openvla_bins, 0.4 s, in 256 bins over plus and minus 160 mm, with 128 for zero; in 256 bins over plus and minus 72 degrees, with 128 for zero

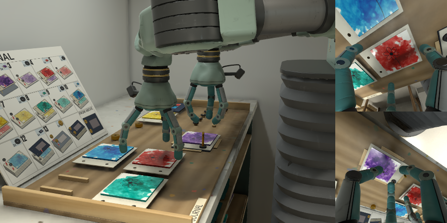R 106 15 971, 0 97 23, -31 22 -93, 41, tips 0 -29 146, 25 14 146, -25 15 146. L -27 78 831, -1 98 22, 31 -20 93, 131, tips 0 73 147, 64 -36 147, -63 -37 147. Base. Camera 325, 0 -97 -23

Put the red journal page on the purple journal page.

150 110 200 128 128 128 74 128 128 128 128 128 128 128 128 128 130 148 136 128 128 128 234 128 128 128 128 128 128 128 128 128 128 128 128
